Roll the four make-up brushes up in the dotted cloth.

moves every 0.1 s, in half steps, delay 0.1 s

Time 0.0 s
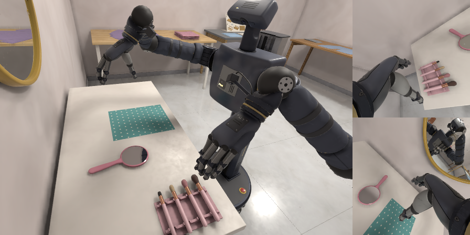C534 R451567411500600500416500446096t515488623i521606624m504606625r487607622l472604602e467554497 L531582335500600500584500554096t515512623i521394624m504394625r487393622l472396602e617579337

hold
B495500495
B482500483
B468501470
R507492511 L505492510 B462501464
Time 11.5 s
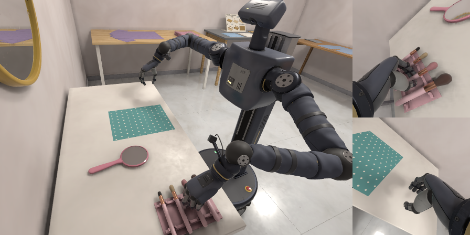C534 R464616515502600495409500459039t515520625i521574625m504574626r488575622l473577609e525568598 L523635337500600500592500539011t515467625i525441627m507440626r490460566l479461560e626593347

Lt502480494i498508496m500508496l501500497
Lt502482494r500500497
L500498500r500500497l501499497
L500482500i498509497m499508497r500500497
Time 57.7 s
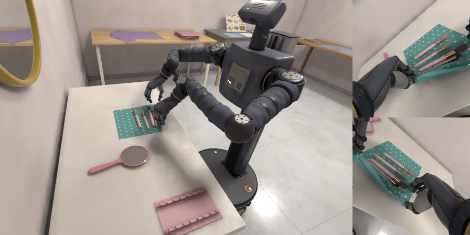C534 R477628484502600495409500459036t514521624i522573625m504571625r487572622l472572610e504590577 L490627435498600505594500534000t515460625i521448626m504450624r488453622l473451610e556585371

R515520505l500502500
R510528503
R506530501
R503526499
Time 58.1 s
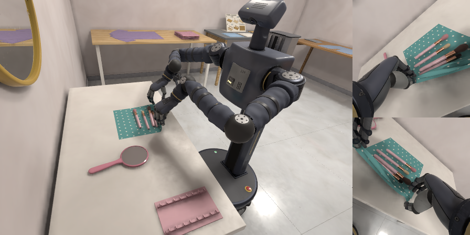C534 R481632485502600495409500459037t515520624i521573625m504573625r487573622l473575609e506591579 L490627435498600505594500534000t515460625i521448626m504450624r488453622l473451610e556585371

R502524501
R500520500
R500512500
hold
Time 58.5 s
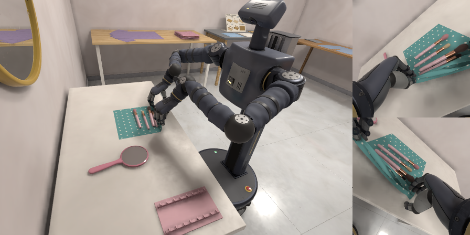C534 R481638485502600495409500459037t515520624i521573625m504572625r487573622l473575609e507593579 L490627435498600505594500534000t515460625i521448626m504450624r488453622l473451610e556585371

hold
hold
R498504499t500502500i500497500m500498500r500496500l500498500
R496504498t500511500i500489500m500490500r500494500l500489500
R496502498t500512500i500489500m500490501r500494500l500489500
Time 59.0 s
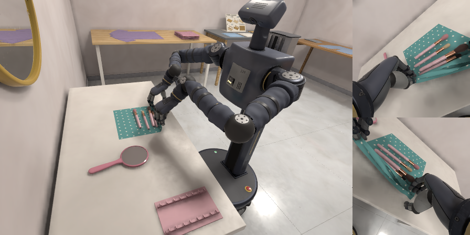C534 R481638485502600495409500459035t515521624i521571625m504571625r487571622l473574609e507593579 L490627435498600505594500534000t515460625i521448626m504450624r488453622l473451610e556585371

R496504498t500504499i500498499m500500501r500495500l500494500
R494504499t501508498i500496499m500499500r500492500l500495500
R494504499t501513496i500493498m500498499r500492500l500495500
hold
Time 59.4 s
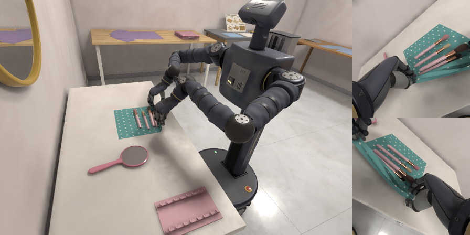C534 R479638484502600495409500459012t516535622i521561625m504562624r487561622l472563609e507594578 L490627435498600505594500534000t515460625i521447626m504450624r488453622l473451610e556585371

R496502498m500498500
R495502497
Rt500502500i500499500m500499501r500499500l500499500
R498500499i500498500m500500501
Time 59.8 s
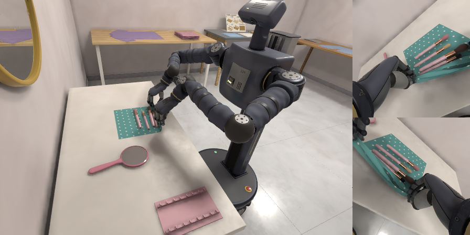C534 R479638484502600495409500459000t516543620i521556623m504559623r487558622l472560609e506594578 L490627435498600505594500534000t515460625i521447626m504450624r488453622l473451610e556585371

R498500499t500502500m500500501r500498500l500498500
Rt500503499i500497499m500499500l500498500
Ri500497499r500498500l500498500
Rm500499500l500498500
R500500500
R500494500r500499500
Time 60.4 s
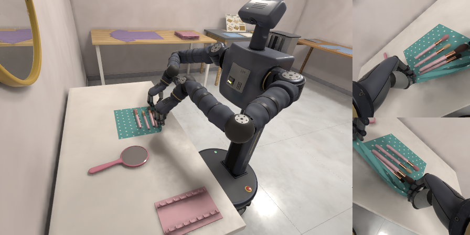C534 R478638484502600495409500459000t516544620i521555624m504557623r487555622l472557609e506594577 L490627435498600505594500534000t515460625i521447626m504450624r488453622l473451610e556585371

R500484500
R500478500
R498476499
R494474499t501503500
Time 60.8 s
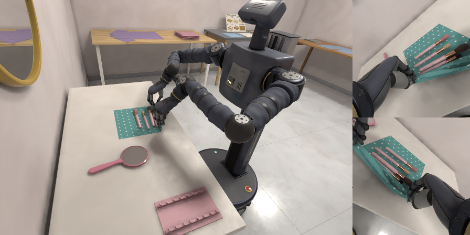C534 R478634484502600495409500459000t516544620i521555624m504557623r487555622l472556609e506593577 L490627435498600505594500534000t515460625i521447626m504450624r488453622l473451610e556585371

R488474496t499493504i500502502m500500502r500496500l500496500
R491484496t499495504i500500502m500499502r500494500l500495500
Rt499497503i500499501m500498501r500497499l501497500
Rt500502501i500495500m500495500
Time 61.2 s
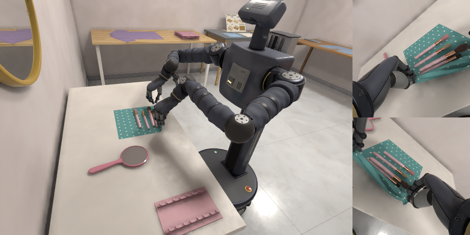C534 R476630483502600495409500459002t515539624i521556626m504556625r487550622l472553609e504592576 L490627435498600505594500534000t515460625i521447626m504450624r488453622l473451610e556585371

Rt500504500i500495500m500495500
Rt500502500i500498500m500501500
Rt501508497i500496498m500499499
Rt502513495i500493497m500498498
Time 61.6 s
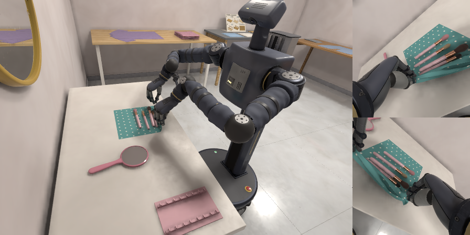C534 R476630483502600495409500459000t515541625i521553626m504553625r487551621l473553609e504592576 L490627435498600505594500534000t515460625i521447626m504450624r488453622l473451610e556585371

Rt501513495m500496499
R503498499t501508498i499495499m500499500r500501501l499501500
R506498492498498504500t501498500i500502500m500506501r500507501l499506500
R511498487496498507500t501485501i500512501m500512501r500514501l499511500
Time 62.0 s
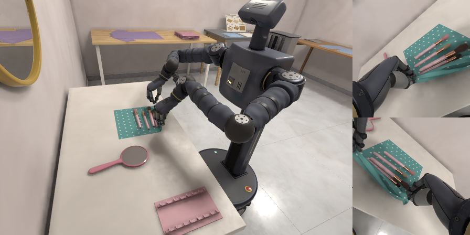C534 R477630483502600495409500459000t514545624i521553626m504552625r487552622l472553609e504592576 L490627435498600505594500534000t515460625i521447626m504450624r488453622l473451610e556585371

R513500488496498507500t501481501i500515500m500517502r500517500l500518500
R511498487496496507500t500482501i499514500m500512500
R511498487496496507500m500507500r500507499
R513500488496498507500i500503499
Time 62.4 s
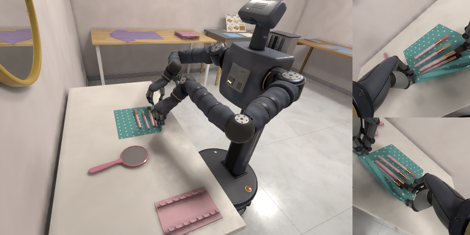C534 R479630480496600492410493457029t515525625i521569626m504569626r487569622l472571609e504594575 L490627435498600505594500534000t515460625i521447626m504450624r488453622l473451610e556585371

R513500488496498507500m500501500
R511504487497496505500
R511512487497496505500
R507518490497498505500
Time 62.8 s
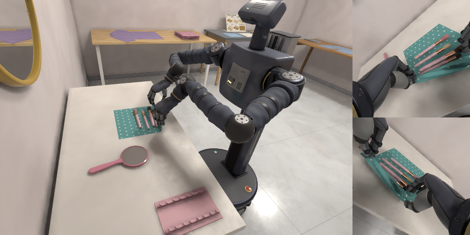C534 R482631477491599490412487455031t515523625i521570625m504570626r487570621l472572609e504596574 L490627435498600505594500534000t515460625i521447626m504450624r488453622l473451610e556585371

R505522494
R502524496
R500524500
R500520500t500507500i500496501m500494500r500496500l500495500
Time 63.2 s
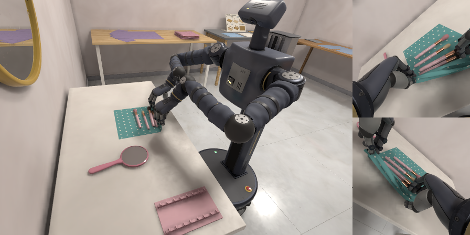C534 R482636476490599489412486455031t515523625i521570625m504570626r487570621l472572609e505598574 L490627435498600505594500534000t515460625i521447626m504450624r488453622l473451610e556585371

R496508498
R495506497i500495500m500494500r500496500l500495500
R492506498t500507499i500493499m500494499r500496500l501494500
R494506499t500506500i500493500m500494500r500496500l501494500
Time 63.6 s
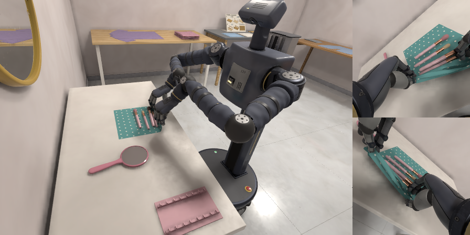C534 R482637476490599489412486455019t515529625i521564626m504563625r487566621l472566609e505599574 L490627435498600505594500534000t515460625i521447626m504450624r488453622l473451610e556585371

R494506499m500495500r500496500l500494500
R492506498t500505500i500495500m500495500r500496500l500495500
R492506498t500506500i500493500m500495500r500496500l500495500
R492508498t500507500i500493500m500495500r500496500l500494500
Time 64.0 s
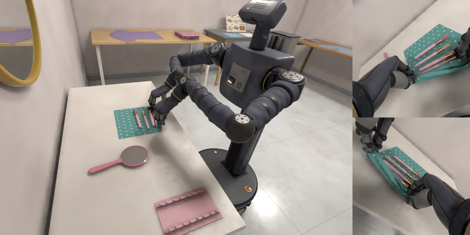C534 R481637475490599489412486455006t516535625i521557626m504556625r487560621l472559609e505599573 L490627435498600505594500534000t515460625i521447626m504450624r488453622l473451610e556585371

R492506498t499506499i500493499m500495500r500496500l500494500
R494506499t499507499i500493498m500494499r500496500l500494500
Rt499507499i500494498m500494499r500495500l500494500
R496506500m500495500r500495500
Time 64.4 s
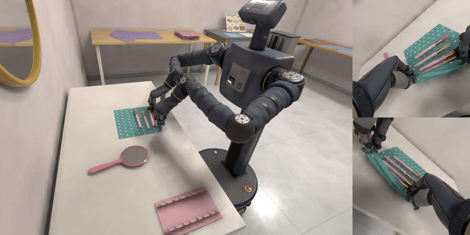C534 R480637475490599489412486455000t516539625i522552626m504550625r487556621l472552610e505599573 L490627435498600505594500534000t515460625i521447626m504450624r488453622l473451610e556585371

Rt500505498i499498499m501500500r500493500
Rt500510497i499494498m501498499r500493500
Rt501515495i498492497m500497498
Rt501516495i499491497m500496498
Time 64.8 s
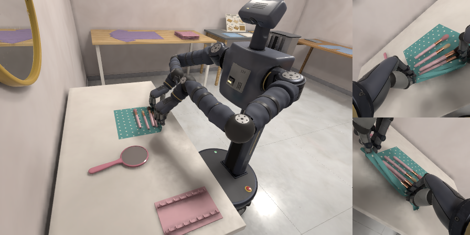C534 R480637475490599489412486455000t515539625i522552626m504549626r487548622l472549610e505600573 L490627435498600505594500534000t515460625i521447626m504450624r488453622l473451610e556585371

hold
hold
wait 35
R497498501
R497490501
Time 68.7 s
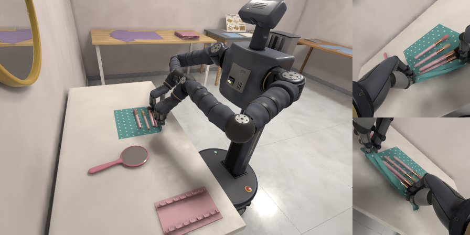C534 R480637475490599489412486455000t515539625i522552626m504549625r487547621l472549610e505600573 L490627435498600505594500534000t515460625i521447626m504450624r488453622l473451610e556585371

R497482501
R497478501
R496478500
R494478499500498500500
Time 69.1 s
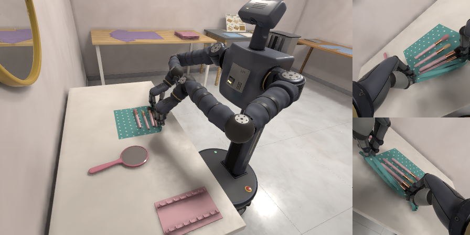C534 R479633475490599489412486455000t515539625i522552626m504549625r487547621l472549610e504598573 L490627435498600505594500534000t515460625i521447626m504450624r488453622l473451610e556585371

R489482499501494498500
R486486497502492496500
R486488497502490496500
R487490496501490498500
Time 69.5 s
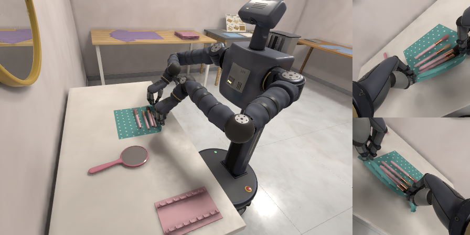C534 R476630475492599489414488451000t515539625i522552626m504549625r487547621l472549610e503596573 L490627435498600505594500534000t515460625i521447626m504450624r488453622l473451610e556585371

R488492496501490498500
R490490497501490498500
R492494498
hold
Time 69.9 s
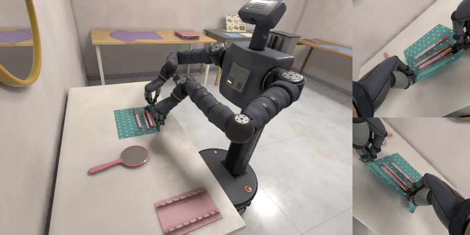C534 R474628474494599490418489444000t515539625i522552626m504549625r487547621l472549610e503594573 L490627435498600505594500534000t515460625i521447626m504450624r488453622l473451610e556585371

hold
hold
hold
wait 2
R484500492502496496500 L485500495
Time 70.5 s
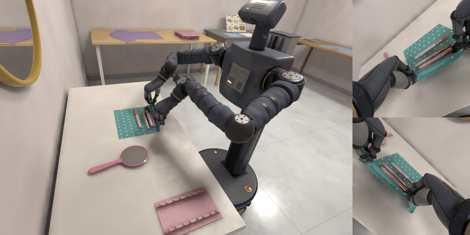C534 R474628474494599490418489444000t515539625i522552626m504549625r487547621l472549610e503594573 L490627435498600505594500534000t515460625i521447626m504450624r488453622l473451610e556585371

R467498486504490496500e484492483 L468498488
R454496481504488496500 L456498485500502500500
R449496481505488494500 L453500483
R450498479505488494500 L453498483
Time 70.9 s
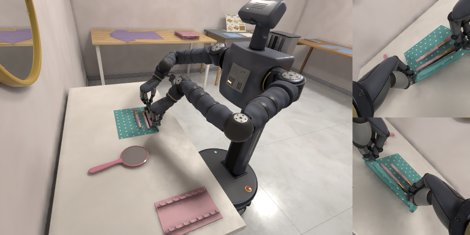C534 R467627471498600492421493439000t515539625i522552626m504549625r487547621l472549610e500593570 L484627433499600505594500534000t515460625i521447626m504450624r488453622l473451610e555584372

R449500481505488494500 L453498483
R453500483505488494500 L456502485500502500500
R459500484504490496500 L461504485
R463502484504492497500 L467504486e495494506
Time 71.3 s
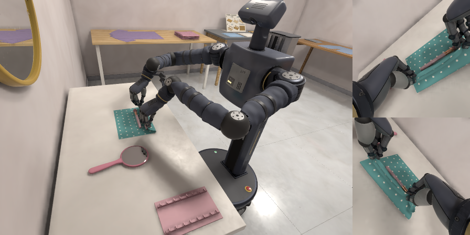C534 R457627467504600497427500432000t515539625i522552626m504549625r487547621l472549610e495593562 L473627429499600505595499533000t515460625i521447626m504450624r488453622l473451610e552584375

R464504487504492497500 L468504488e494494508
R466504487504492497500 L468506488e492500512
R466504487502490496500 L468510488e492502512
R464506487504490497500 L468512488
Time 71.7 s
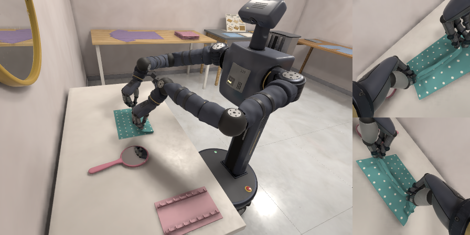C534 R449628464507600500432505427000t515539625i522552626m504549626r487547621l472549610e492593555 L466628426499600505595500532000t515460625i521447626m504450624r488453622l473451610e550583377

R464508487504492497500 L470512487
R470512487 L476516490
R478520491503498499500 L483522494
R483526494 L490524497
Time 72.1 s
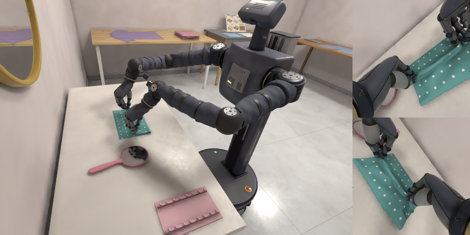C534 R441630461509600503436508423000t515539625i522552626m504549626r487547621l472549610e490593548 L459632423499600505595499532000t515460625i521447626m504450624r488453622l473451610e548584380

R489526495500498500500 L498524499
R505520503 L512516504
R521510508 L521506506
R526502511 L527500509
